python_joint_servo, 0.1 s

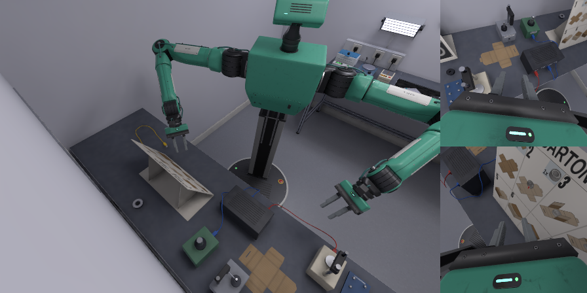R joints 97 95 -121 127 -101 36 -6, 448 -387 1063, 45 37 -81, 63 -78 -1, 36. L joints 98 73 -112 113 -76 33 -24, 585 297 1142, 43 -56 -71, -80 -60 0, 36. Torso joints 808. Base. Camera 1034 32 1879, -62 -22 -75, -34 94 1
right.servo_j([1.701, 1.652, -2.117, 2.222, -1.767, 0.633, -0.111])
right.gripper.move(0.036)
left.servo_j([1.717, 1.275, -1.955, 1.967, -1.330, 0.579, -0.420])
left.gripper.move(0.036)
torso.move(0.808)
base.move(0.000, 0.000, 0.000)

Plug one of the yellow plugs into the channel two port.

right.servo_j([1.734, 1.777, -2.140, 2.138, -1.503, 0.665, -0.533])
left.servo_j([1.717, 1.275, -1.955, 1.966, -1.331, 0.580, -0.419])
